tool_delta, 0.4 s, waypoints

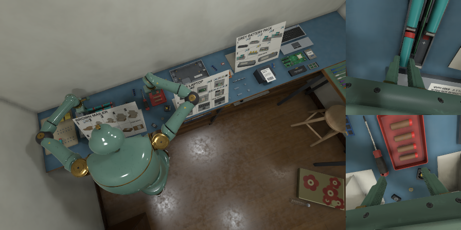R -167 1192 545, 0 100 0, 94 0 34, 73. L -725 1319 464, -1 100 0, 33 0 -95, 17. Base. Camera 1354, -2 95 30, 100 2 0

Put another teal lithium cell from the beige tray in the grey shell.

R501500500 L499500500500504500494 B500500500
